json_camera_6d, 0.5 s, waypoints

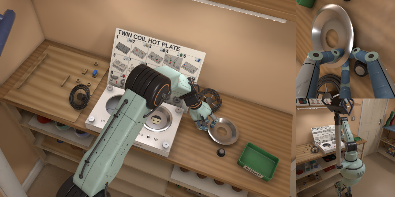R 278 125 1182, 51 66 55, -78 9 61, 1, tips 0 -12 143, 6 3 142, -6 3 142. Base. Camera 1030, 5 -60 -80
{"arm": {"position": [0.278, 0.125, 1.182], "rotation": [-0.356, 0.746, -0.563, -0.785, 0.088, 0.614], "gripper": 0.001, "thumb": [0.000, -0.012, 0.143], "index": [0.006, 0.003, 0.142], "middle": [-0.006, 0.003, 0.142]}, "base": [0.000, 0.000, 0.000]}

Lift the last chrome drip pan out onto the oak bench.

{"arm": {"position": [0.271, 0.111, 1.169], "rotation": [-0.356, 0.746, -0.563, -0.784, 0.089, 0.615], "gripper": 0.035, "thumb": [0.000, -0.027, 0.146], "index": [0.022, 0.013, 0.146], "middle": [-0.022, 0.013, 0.146]}, "base": [0.000, 0.000, 0.000]}
